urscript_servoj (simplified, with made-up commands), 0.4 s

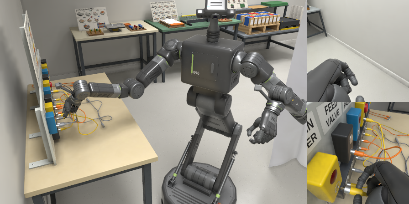R joints 58 14 7 53 -36 -96 116, 613 -506 162, 47 -20 -86, -60 -79 -15, 1, tips 16 35 105, 20 58 108, 6 45 62, -10 43 56, -22 42 51. L joints -15 51 36 137 59 -78 62, 367 355 234, 29 -48 -83, -86 -50 -1, 11, tips 17 -28 107, 17 -66 108, 7 -43 74, -10 -41 66, -21 -40 59. Torso joints 328. Base. Camera 1275 562 880, -70 -52 -48, -59 81 -2
right: servoj([1.0073, 0.2412, 0.1173, 0.9237, -0.6216, -1.6773, 2.0187])
right: rq_move(251)
right: set_thumb([0.016, 0.035, 0.105])
right: set_index([0.020, 0.058, 0.108])
right: set_middle([0.006, 0.045, 0.062])
right: set_ring([-0.010, 0.043, 0.056])
right: set_little([-0.022, 0.042, 0.051])
left: servoj([-0.2665, 0.8902, 0.6267, 2.3871, 1.0216, -1.3604, 1.0784])
left: rq_move(225)
left: set_thumb([0.017, -0.028, 0.107])
left: set_index([0.017, -0.066, 0.108])
left: set_middle([0.007, -0.043, 0.074])
left: set_ring([-0.010, -0.041, 0.066])
left: set_little([-0.021, -0.040, 0.059])
set_torso([0.328])
set_base([0.000, 0.000, 0.0000])

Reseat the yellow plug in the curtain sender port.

right: servoj([1.0176, 0.2432, 0.1170, 0.9100, -0.6214, -1.6811, 2.0138])
right: rq_move(255)
right: set_thumb([0.020, 0.051, 0.097])
right: set_index([0.022, 0.041, 0.097])
right: set_ring([-0.010, 0.044, 0.055])
right: set_little([-0.021, 0.041, 0.051])
left: rq_move(224)
left: set_thumb([0.018, -0.027, 0.106])
left: set_ring([-0.010, -0.040, 0.067])
